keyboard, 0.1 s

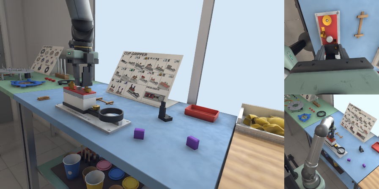R -226 121 607, 0 100 0, 59 0 81, 44. Base. Camera 246, 2 25 97, 100 -8 0

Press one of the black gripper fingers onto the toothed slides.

> z15
